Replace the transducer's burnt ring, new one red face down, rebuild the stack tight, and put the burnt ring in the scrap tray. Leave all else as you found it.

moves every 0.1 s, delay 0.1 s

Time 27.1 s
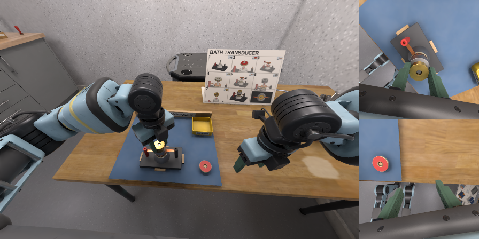C546 R554591288500600500598500521068e627540266 L484593307501600500568500573037e411561295

L500500500499483500500
hold
hold
L500500500500500500500
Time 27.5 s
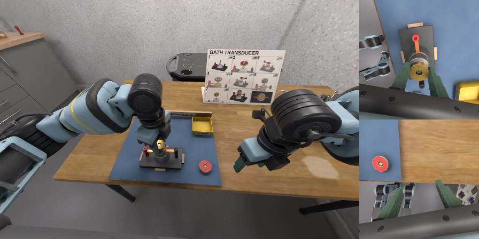C546 R554591288500600500598500521068e627540266 L484593307501600500540500592037e411562295

L500499500e499495501
L500498500e498492501
hold
hold
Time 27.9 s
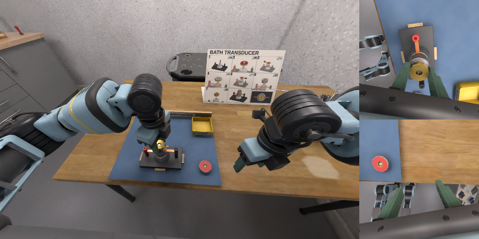C546 R547588287500600500598500520068e621538264 L478590306501600500540500592037e404559295

hold
L500500500500500500519
hold
hold
hold
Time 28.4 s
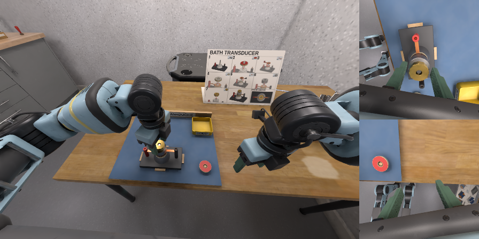C546 R554591288500600500598500521068e627540266 L484593307501600500539500592055e410561295

hold
hold
L500500500500511500500
L500500500500531500500
L500500499500545500500
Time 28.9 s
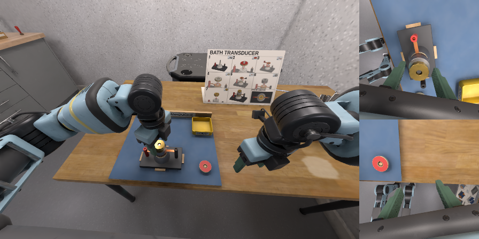C546 R554591288500600500598500521068e627540266 L484593307501600500551500586056e410561295

L500500499501549499500
L500500500501550499500
L500500500500550500500
L501500500500549500500
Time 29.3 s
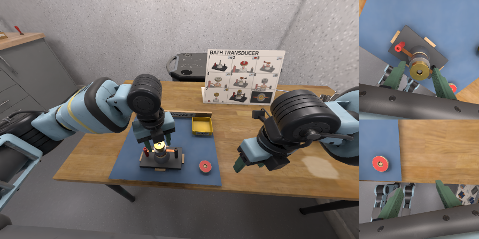C546 R554591288500600500598500521068e627540266 L484593307502600500596499529056e410560295

L501500500500549500500
L500500500501549500500
L500500500501550499500
L500500500500550500500
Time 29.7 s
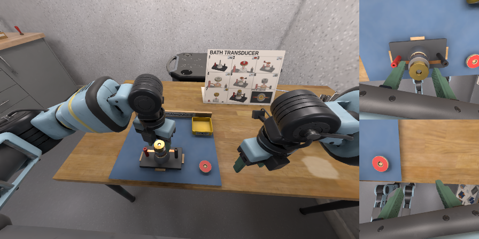C546 R554591288500600500598500521068e627540266 L484593307501600499590498457056e410559296

L500500500500549500500
L500500500500549500500
L499500500501549500500
L500500501501550499500
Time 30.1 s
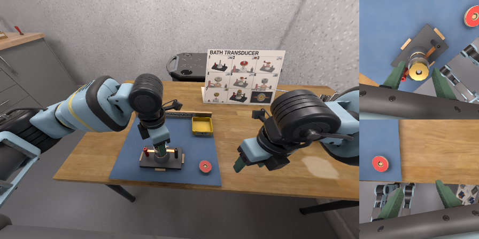C546 R554591288500600500598500521068e627540266 L484593307501600499537498407056e410558296

L500500501500550499500
L500500500500548500500
L500500499501534500500
L500500499501515500500
